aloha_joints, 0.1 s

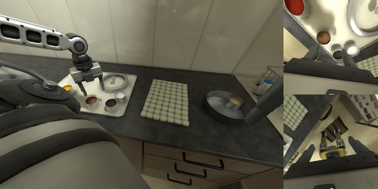R joints 120 25 -76 114 126 -101 96, 276 -48 1180, 0 0 -100, 0 -100 0, 110. L joints 45 126 -66 123 104 -64 75, 206 496 972, 0 0 -100, 97 -25 0, 72. Torso joints 427. Base. Head 46 43. Camera 98 60 1305, 51 52 -68, 72 -70 0
[0.782, 2.199, -1.156, 2.148, 1.813, -1.122, 1.305, 0.65, 2.088, 0.430, -1.331, 1.987, 2.198, -1.764, 1.678, 1.00, 0.427, 0.000, 0.000, 0.000, 0.800, 0.752]

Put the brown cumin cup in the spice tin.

[0.779, 2.193, -1.150, 2.145, 1.811, -1.126, 1.311, 0.65, 2.087, 0.432, -1.330, 1.988, 2.197, -1.763, 1.677, 1.00, 0.427, 0.000, 0.000, 0.053, 0.799, 0.753]
